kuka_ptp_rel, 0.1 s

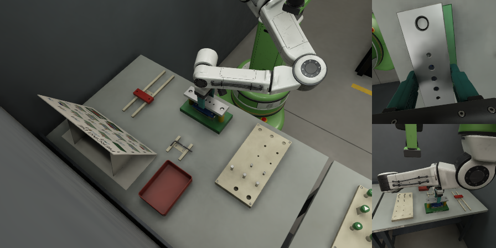R joints -68 73 110 130 -64 -87 24, 601 2 110, -1 0 -100, 100 1 -1, 56. Torso joints 532. Base. Camera 1148 389 993, -39 -37 -85, -61 79 -6

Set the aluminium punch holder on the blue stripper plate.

PTP_REL {A1 -0.03, A2 -0.13, A3 0.25, A4 -0.17, A5 0.25, A6 0.16, A7 0.09}
GRIP(42.0)
